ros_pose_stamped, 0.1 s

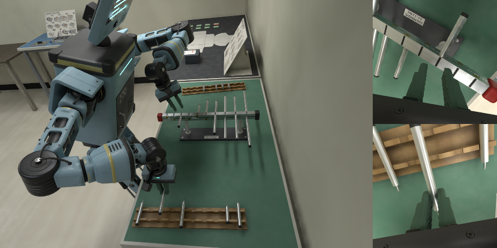R 338 -427 72, 0 0 -100, -100 -3 0, 10. L 344 -30 177, 32 6 -95, -92 -22 -32, 24. Base. Camera 581 -953 808, -17 77 -61, 98 12 -12
right_pose: {position: {x: 0.3384, y: -0.4272, z: 0.0717}, orientation: {x: -0.719, y: 0.695, z: 0.002, w: 0.001}}
right_gripper: {position: 0.0105}
left_pose: {position: {x: 0.3443, y: -0.0302, z: 0.1769}, orientation: {x: -0.773, y: 0.613, z: -0.107, w: 0.123}}
left_gripper: {position: 0.0243}
base: {forward: 0.0000, left: 0.0000, turn_left: 0.000}

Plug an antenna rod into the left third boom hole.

right_pose: {position: {x: 0.3522, y: -0.3954, z: 0.0865}, orientation: {x: -0.719, y: 0.695, z: 0.003, w: 0.000}}
right_gripper: {position: 0.0005}
left_pose: {position: {x: 0.3510, y: 0.0180, z: 0.1686}, orientation: {x: -0.864, y: 0.482, z: -0.076, w: 0.124}}
